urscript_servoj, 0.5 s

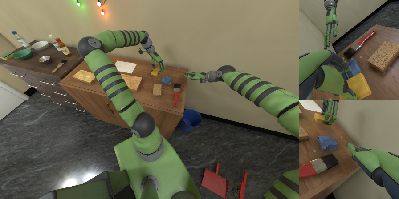R joints -27 61 36 76 -40 35 -7, 516 341 867, 1 4 -100, 22 98 4, 31, tips 63 122 85, 27 162 112, 4 173 119. L joints -61 -33 -92 97 -12 70 -91, 362 620 878, 1 -2 -100, -57 82 -2, 50, tips 15 -8 146, 24 -73 144, 6 -74 144. Torso joints 309. Camera 6 66 1411, 27 50 -82, 88 -48 0
servoj([-0.4654, 1.0578, 0.6274, 1.3268, -0.7061, 0.6165, -0.1235]) # right
rq_move(187) # right
set_thumb([0.063, 0.122, 0.085]) # right
set_index([0.027, 0.162, 0.112]) # right
set_middle([0.004, 0.173, 0.119]) # right
servoj([-1.0579, -0.5798, -1.6038, 1.7014, -0.2144, 1.2280, -1.5824]) # left
rq_move(146) # left
set_thumb([0.015, -0.008, 0.146]) # left
set_index([0.024, -0.073, 0.144]) # left
set_middle([0.006, -0.074, 0.144]) # left
set_torso([0.309])

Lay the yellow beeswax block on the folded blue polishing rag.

servoj([-0.4661, 1.0569, 0.6270, 1.3275, -0.7064, 0.6160, -0.1225]) # right
rq_move(189) # right
servoj([-1.1667, -0.4907, -1.6091, 1.8457, -0.1544, 0.9886, -1.4100]) # left
rq_move(178) # left
set_thumb([0.016, -0.025, 0.148]) # left
set_index([0.022, -0.061, 0.141]) # left
set_middle([0.006, -0.067, 0.142]) # left
